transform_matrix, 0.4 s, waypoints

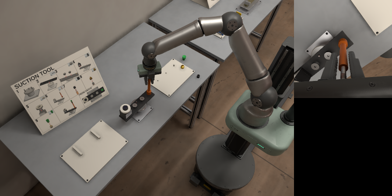R 281 -498 168, -1 0 -100, -82 58 1, 21. Base. Camera 971 69 1249, -45 -38 -81, -66 75 1
matrix: -0.576 -0.818 -0.006 0.281 -0.818 0.576 0.000 -0.498 0.004 0.005 -1.000 0.168; gripper: 0.021
base: 0.000 0.000 0.000

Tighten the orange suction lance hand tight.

matrix: -0.507 -0.862 -0.006 0.281 -0.862 0.507 -0.001 -0.498 0.004 0.005 -1.000 0.168; gripper: 0.007
